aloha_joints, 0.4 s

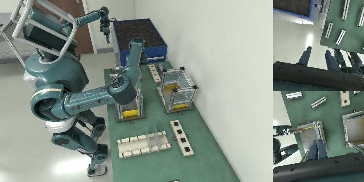R joints 112 16 -95 88 -66 81 -19, 448 23 274, 0 20 -98, 100 -1 0, 5. L joints 85 95 -62 113 99 -111 18, 312 467 260, 1 2 -100, -2 -100 -2, 43. Torso joints 434. Base. Camera 302 -679 857, 14 67 -73, 98 -21 0
[1.475, 1.658, -1.078, 1.968, 1.722, -1.932, 0.321, 0.39, 1.947, 0.285, -1.655, 1.532, -1.145, 1.414, -0.328, 0.04, 0.434, 0.000, 0.000, 0.000]

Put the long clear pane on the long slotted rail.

[1.475, 1.658, -1.078, 1.969, 1.722, -1.932, 0.321, 0.39, 1.913, 0.293, -1.710, 1.576, -1.181, 1.339, -0.318, 0.00, 0.434, 0.000, 0.000, 0.000]
